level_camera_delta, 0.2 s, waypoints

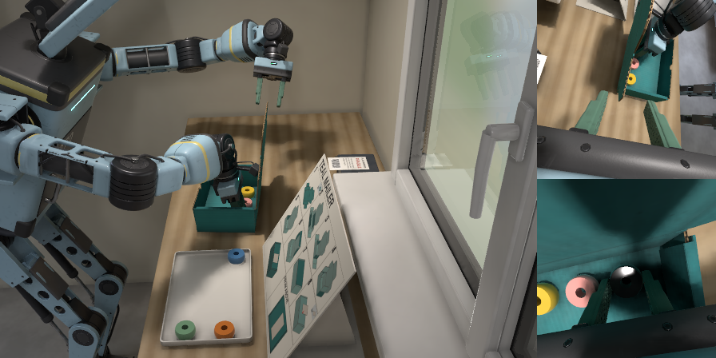R -92 854 1267, 25 97 -2, -6 0 -100, 42. L -14 631 1514, -16 78 -61, -99 -15 6, 50. Base. Camera 876, -1 51 86, 100 2 0

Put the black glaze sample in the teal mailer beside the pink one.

R499501499500500500513 B500500500
